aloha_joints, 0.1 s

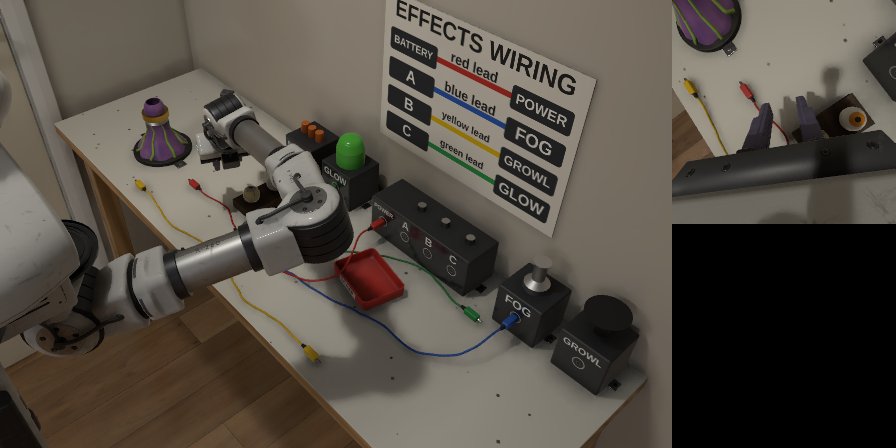R joints 32 103 -90 116 -89 53 20, 683 303 89, 22 49 -84, 92 -40 0, 31. Torso joints 504. Base. Camera 130 -705 923, 48 57 -67, 76 -65 -1
[0.566, 1.800, -1.574, 2.021, -1.556, 0.929, 0.351, 0.28, 0.504, 0.000, 0.000, 0.000]

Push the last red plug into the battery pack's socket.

[0.472, 1.748, -1.574, 1.956, -1.461, 0.960, 0.101, 0.31, 0.504, 0.000, 0.000, 0.000]
